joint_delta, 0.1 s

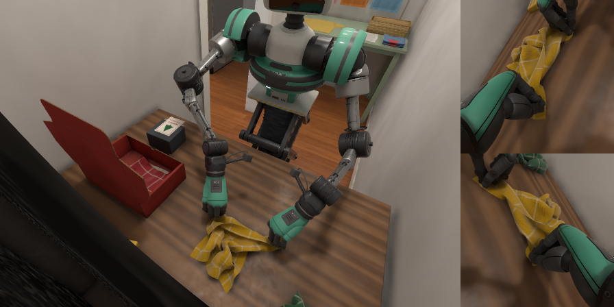R joints 73 18 -86 73 51 -47 31, 590 42 16, 1 1 -100, 83 55 1, 0, tips 14 45 125, 22 50 126, 4 48 125, -12 47 122, -27 49 109. L joints 30 28 -13 88 47 -70 -25, 572 234 15, 2 1 -100, -82 58 -1, 0, tips 13 -42 125, 21 -48 125, 3 -47 126, -12 -47 122, -28 -49 109. Torso joints 260. Base. Camera 940 257 694, -63 -34 -70, -51 86 4

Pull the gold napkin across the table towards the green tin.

R493538498550494491507500t502513495i499492497m500497499r500500500l500500500 L482508506517514496494500t503487496i499507497m501503498r500500500l500500500 B500500500
